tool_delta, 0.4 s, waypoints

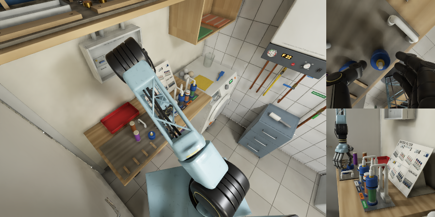R 14 967 561, 1 100 0, 99 -1 -14, 70, tips 0 -47 176, 30 45 178, 0 46 178, -30 46 178. Camera 1045, 0 78 62, 100 0 0

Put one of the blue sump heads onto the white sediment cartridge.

R500500528499500501501t500499500i500500500m500500500r500500500
